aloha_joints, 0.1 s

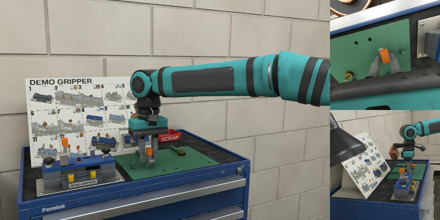R joints -17 -7 103 0 84 27, 558 149 30, 0 0 -100, 19 98 0, 25. Camera -133 594 323, 79 -58 -18, -59 -81 1
[-0.290, -0.131, 1.806, 0.002, 1.467, 0.480, 0.23]

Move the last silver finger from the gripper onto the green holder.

[-0.290, -0.131, 1.798, 0.002, 1.475, 0.480, 0.23]
